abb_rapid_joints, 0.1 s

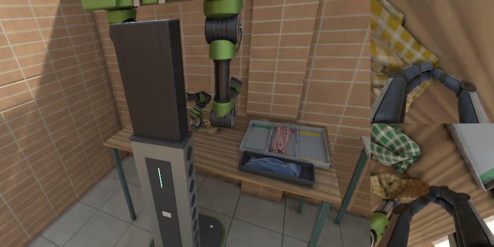R joints -1 -6 110 31 -79 128, 465 -162 150, 0 0 -100, -60 -80 0, 0, tips 0 0 140, 12 2 143, -12 5 145. L joints -26 23 50 -14 -109 -21, 486 48 13, 3 -1 -100, -68 74 -3, 0, tips 0 5 139, 12 -8 142, -12 -8 142. Torso joints 804. Base. Camera -781 -405 771, 81 35 -47, 36 -93 -8
T_ROB_R: MoveAbsJ [-0.6,-6.0,109.8,31.3,-78.7,128.0], vmax, fine, tool0;
T_ROB_R: g_MoveTo 0.0;
T_ROB_R: Set_thumb [0.0,-0.1,140.4];
T_ROB_R: Set_index [11.5,2.5,143.3];
T_ROB_R: Set_middle [-11.5,4.6,144.7];
T_ROB_L: MoveAbsJ [-26.5,23.0,49.9,-14.1,-108.5,-20.8], vmax, fine, tool0;
T_ROB_L: g_MoveTo 0.0;
T_ROB_L: Set_thumb [0.0,5.0,138.7];
T_ROB_L: Set_index [11.5,-8.0,142.2];
T_ROB_L: Set_middle [-11.5,-8.3,142.3];
Set_torso [803.8];
Set_base [0.0,0.0,0.0];

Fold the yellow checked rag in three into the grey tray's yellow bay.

T_ROB_R: MoveAbsJ [-0.6,-6.0,109.9,31.3,-78.7,128.0], vmax, fine, tool0;
T_ROB_R: Set_thumb [0.0,13.5,132.3];
T_ROB_R: Set_index [11.5,-7.9,138.2];
T_ROB_R: Set_middle [-11.5,-9.3,137.5];
T_ROB_L: MoveAbsJ [-26.5,22.8,50.1,-14.1,-108.5,-20.8], vmax, fine, tool0;
T_ROB_L: g_MoveTo 5.5;
T_ROB_L: Set_thumb [0.0,12.0,143.7];
T_ROB_L: Set_index [11.5,-12.0,145.2];
T_ROB_L: Set_middle [-11.5,-11.5,145.0];
Set_base [0.0,0.1,0.0];
